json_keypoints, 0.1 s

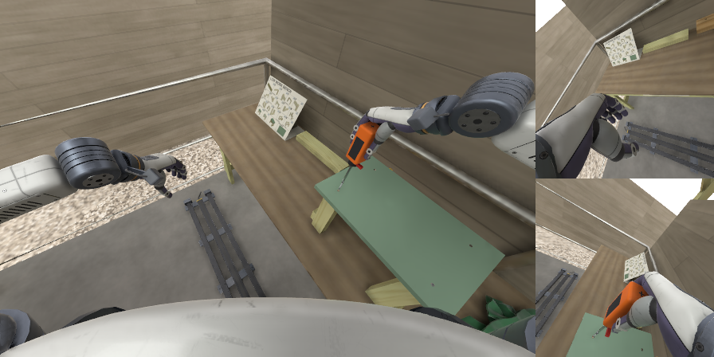R 487 -244 528, 10 19 -98, 92 36 17, 38, tips 11 12 127, 20 65 127, -1 65 132, -10 41 57, -22 41 52. L 439 273 416, 0 0 -100, -96 27 0, 54, tips 15 -13 125, 21 -81 126, 4 -82 125, -13 -81 122, -27 -84 109. Base. Head 0 52. Camera 126 0 845, 62 0 -79, 0 -100 0
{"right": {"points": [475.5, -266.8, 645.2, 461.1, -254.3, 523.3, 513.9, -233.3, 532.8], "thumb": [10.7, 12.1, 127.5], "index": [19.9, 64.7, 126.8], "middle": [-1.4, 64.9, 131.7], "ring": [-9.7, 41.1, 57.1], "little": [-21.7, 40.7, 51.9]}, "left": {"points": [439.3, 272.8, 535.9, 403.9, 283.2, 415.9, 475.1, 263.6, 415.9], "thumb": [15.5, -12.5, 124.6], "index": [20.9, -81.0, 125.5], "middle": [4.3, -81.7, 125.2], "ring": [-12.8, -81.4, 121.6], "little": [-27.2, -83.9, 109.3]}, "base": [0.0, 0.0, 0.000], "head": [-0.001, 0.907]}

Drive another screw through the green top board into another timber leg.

{"right": {"points": [474.4, -266.8, 635.2, 467.0, -251.5, 514.5, 506.0, -236.0, 521.6], "thumb": [13.1, 37.3, 126.6], "index": [19.9, 47.7, 122.3], "middle": [2.0, 49.8, 126.6], "ring": [-10.6, 41.3, 57.5], "little": [-21.4, 40.7, 51.8]}, "left": {"points": [438.9, 273.0, 535.7, 403.6, 283.3, 415.7, 474.6, 263.7, 415.7], "thumb": [16.1, -12.4, 124.7], "index": [21.7, -80.5, 125.6], "ring": [-12.8, -81.3, 121.6], "little": [-27.3, -83.8, 109.4]}, "base": [0.1, 0.1, 0.000], "head": [-0.003, 0.907]}
